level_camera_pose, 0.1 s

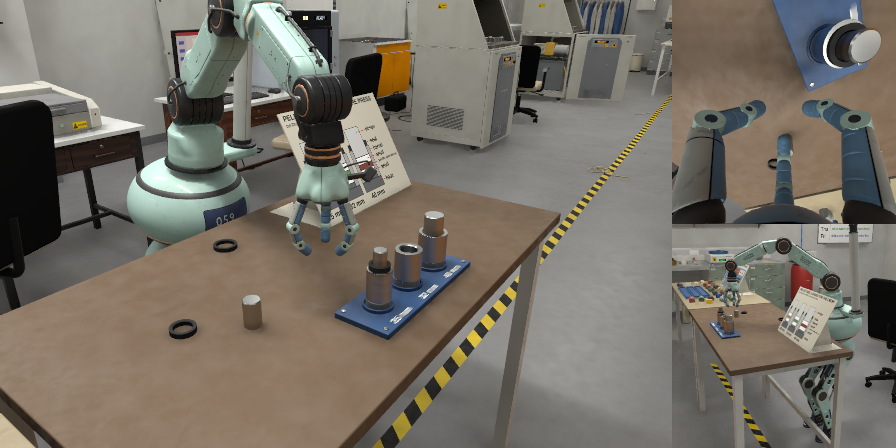R -20 388 822, 1 100 1, -5 1 -100, 49, tips 0 -32 147, 28 16 146, -28 16 146. Base. Camera 511, 0 39 92, 100 0 0
R495597456501600501495501400049t500500500i500500500m500500500 B500500500

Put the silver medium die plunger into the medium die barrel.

R484600449500600501495501400049
